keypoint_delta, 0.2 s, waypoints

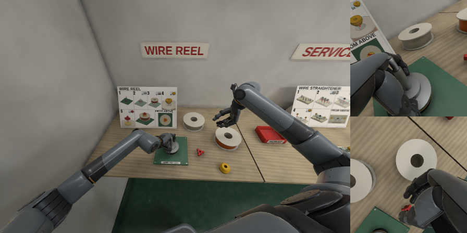R 235 456 465, -77 64 3, 64 77 -3, 27, tips 17 25 124, 25 68 125, 6 68 125, -13 40 67. L -22 613 410, 29 96 3, -23 10 -97, 32, tips 18 -13 110, 27 -79 111, 6 -45 63, -14 -43 56. Base. Camera 656, 0 67 74, 100 0 0

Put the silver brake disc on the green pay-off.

R500499500503505499498498500t500500500i500500500m500501500r500500500 L502500500495501490500500509t500508509i500494509m500502507r500503506
